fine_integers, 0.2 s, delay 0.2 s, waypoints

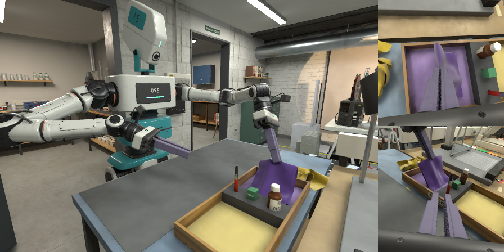R 480 -124 152, 76 55 -34, 59 -81 0, 11. L 696 102 122, 41 -27 -87, 0 -96 29, 3. Base. Camera 892 -532 364, -68 70 -20, 72 70 -1
47987,-12428,15203,-22049,-7203,-15411,1114,69645,10196,12240,27886,875,5984,269,0,0,0

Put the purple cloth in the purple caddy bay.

47887,-12367,15095,-22055,-7118,-15304,1114,69593,10674,12049,27762,902,5949,413,-7,-3,0
